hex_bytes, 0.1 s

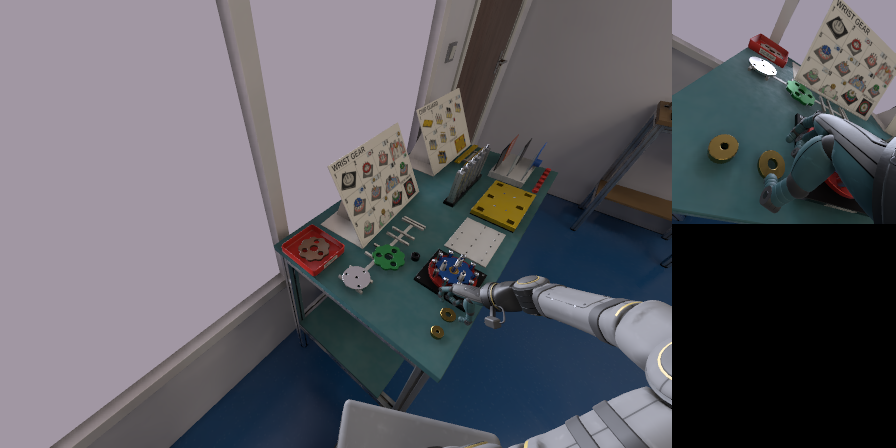R 304 651 361, -18 98 -10, -48 0 88, 34, tips 13 8 93, 13 72 96, 5 36 62. Base. Camera 1481, 0 68 73, 100 0 0

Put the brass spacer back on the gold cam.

7EB80A848800800800A548027857D97F28847DA80D800802800800800
